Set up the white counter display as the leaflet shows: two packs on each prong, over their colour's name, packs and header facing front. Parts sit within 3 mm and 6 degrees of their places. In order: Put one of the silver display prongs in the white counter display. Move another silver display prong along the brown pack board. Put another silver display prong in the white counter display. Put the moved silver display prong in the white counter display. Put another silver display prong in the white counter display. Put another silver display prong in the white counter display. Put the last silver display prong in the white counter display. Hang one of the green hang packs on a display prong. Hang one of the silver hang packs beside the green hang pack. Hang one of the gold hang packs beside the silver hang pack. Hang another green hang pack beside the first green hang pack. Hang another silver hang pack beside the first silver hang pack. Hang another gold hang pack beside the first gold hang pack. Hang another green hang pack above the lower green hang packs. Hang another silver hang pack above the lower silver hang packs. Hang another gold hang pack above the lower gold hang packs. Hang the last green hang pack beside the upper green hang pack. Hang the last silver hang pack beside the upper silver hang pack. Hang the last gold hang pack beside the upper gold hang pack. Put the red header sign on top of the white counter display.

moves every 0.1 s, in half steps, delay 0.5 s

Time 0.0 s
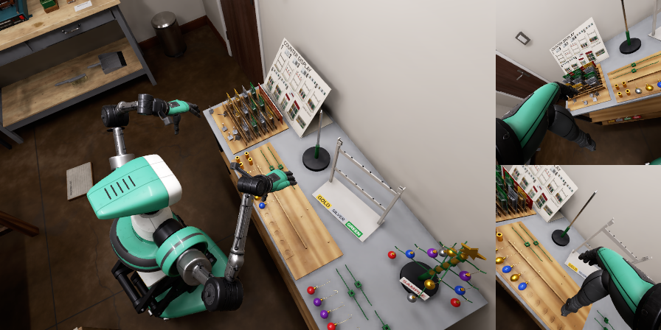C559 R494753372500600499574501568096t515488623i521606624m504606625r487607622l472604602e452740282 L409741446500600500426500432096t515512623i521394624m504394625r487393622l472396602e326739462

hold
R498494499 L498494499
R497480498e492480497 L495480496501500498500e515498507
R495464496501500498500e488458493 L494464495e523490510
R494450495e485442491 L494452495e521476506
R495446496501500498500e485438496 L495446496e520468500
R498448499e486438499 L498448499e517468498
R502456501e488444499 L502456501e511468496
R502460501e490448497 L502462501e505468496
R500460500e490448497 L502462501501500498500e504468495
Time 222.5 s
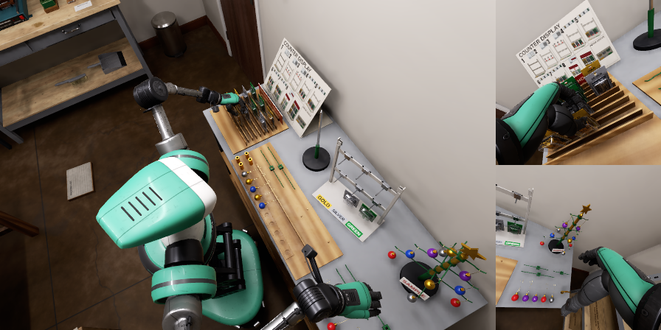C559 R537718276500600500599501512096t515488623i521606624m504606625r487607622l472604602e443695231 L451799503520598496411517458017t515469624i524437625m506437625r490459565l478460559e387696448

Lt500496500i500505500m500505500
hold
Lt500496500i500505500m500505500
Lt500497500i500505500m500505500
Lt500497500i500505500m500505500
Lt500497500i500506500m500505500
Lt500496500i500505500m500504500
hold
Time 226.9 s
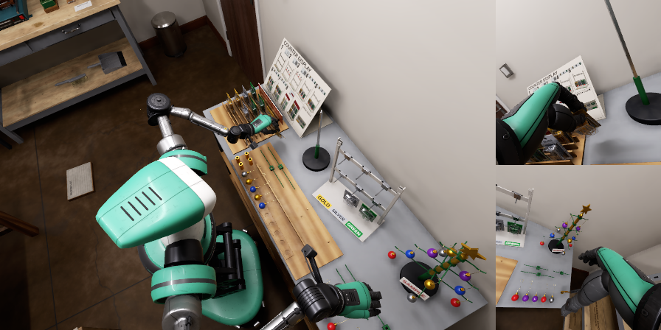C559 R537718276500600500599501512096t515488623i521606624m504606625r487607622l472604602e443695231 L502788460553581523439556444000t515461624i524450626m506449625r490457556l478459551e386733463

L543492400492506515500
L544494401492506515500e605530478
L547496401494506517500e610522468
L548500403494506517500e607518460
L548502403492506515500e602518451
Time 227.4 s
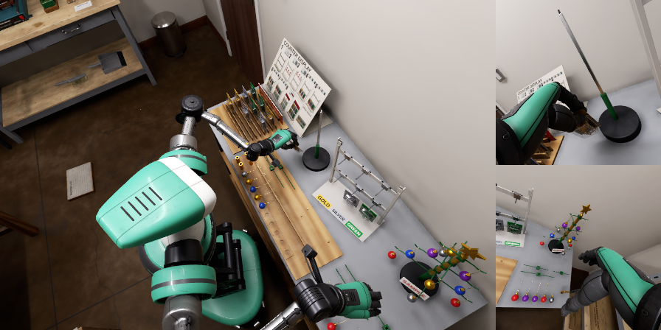C559 R537718276500600500599500512096t515488623i521606624m504606625r487607622l472604602e443695231 L519788436548585522437551441000t515461624i524450626m506449625r490457556l478459551e415746466

L551504403493504512500e598518441
L553506404495504510500e593516432
L554510411498502507500e580512433
L553512422498500504500
L553508445
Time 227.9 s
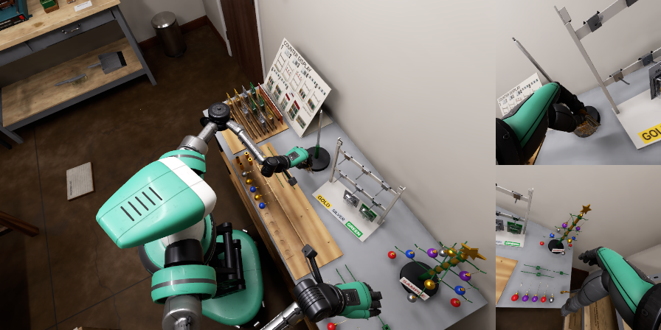C559 R537718276499600500599501512096t515488623i521606624m504606625r487607622l472604602e443695231 L531788409535593513427536442000t515461624i524450626m506449625r490457556l478459551e443753457

L550506472
L541504494500498497500
L527502508
L515500510
hold
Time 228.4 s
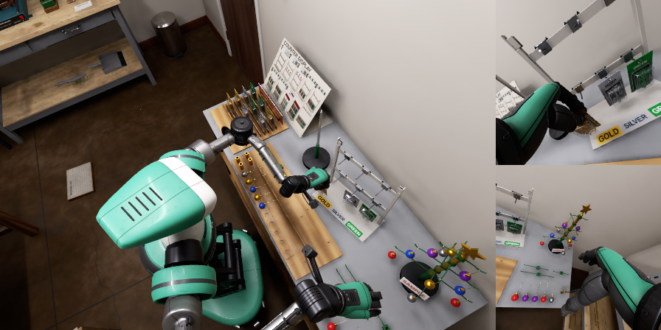C559 R537718276500600500599501512096t515488623i521606624m504606625r487607622l472604602e443695231 L545791386529595511424530442000t515461624i524450626m506449625r490457556l478459551e464756439

hold
hold
hold
hold
L505500506503498497500
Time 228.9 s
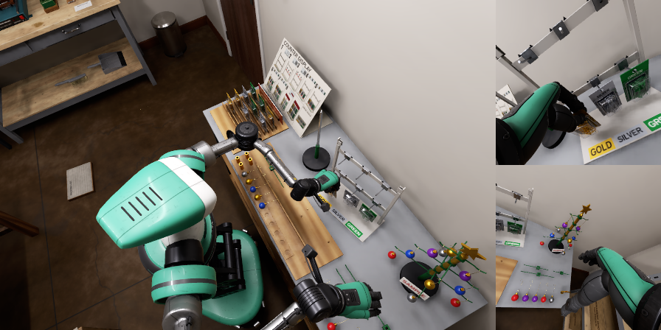C559 R537718276500600500599501512096t515488623i521606624m504606625r487607622l472604602e443695231 L552791386530595511425531441000t515461624i524450626m506449625r490457556l478459551e467757435

L515500510503496494500
L517498512
L514498512
L512500510
L511500509
L510502507e501492501
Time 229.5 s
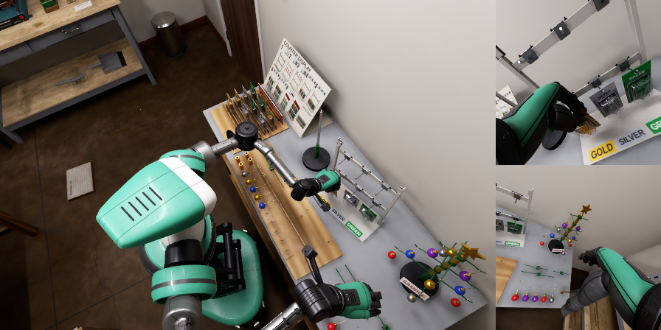C559 R537718276500600500599501512096t515488623i521606624m504606625r487607622l472604602e443695231 L554792388532594513427533440000t515461624i524450626m506449625r490457556l478459551e467757435

L510502507497500503500
L507502507496500504500
L505502506494500505500
L505502506494494508500
L506500503494490508500
